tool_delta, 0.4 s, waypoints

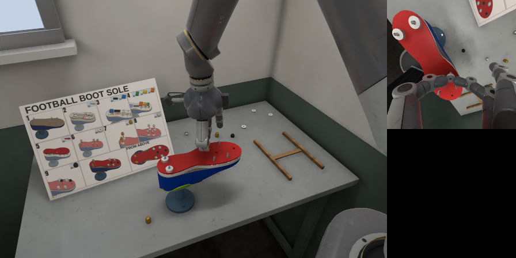R 29 470 583, 7 100 -1, 16 0 99, 10, tips 0 -20 158, 30 94 177, 0 14 160, -30 95 176. Base. Camera 656, -1 59 81, 100 2 0

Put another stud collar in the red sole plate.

R501500510500500500490t500504498i500500500m500494497r500500500 B500500500
